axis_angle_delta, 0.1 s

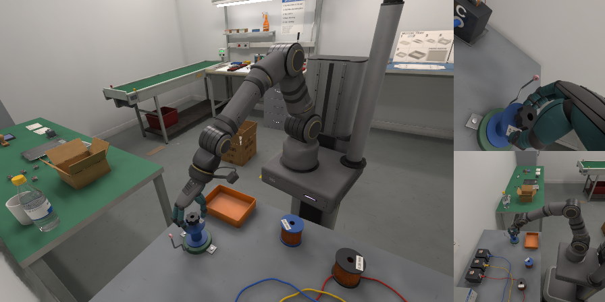R 552 -30 91, -3 1 -100, 98 -18 -3, 41, tips 14 12 105, 20 66 105, 6 66 105. Base. Camera 758 351 539, -58 -64 -51, -70 71 -8

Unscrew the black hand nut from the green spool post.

position: 0.2 0.0 0.5; rotation: -0.03 -0.03 -1.00 32.5; gripper: 4.1; thumb: -0.1 0.1 0.0; index: 0.0 0.0 0.0; middle: 0.0 0.0 0.0
base: 0.0 0.0 0.0
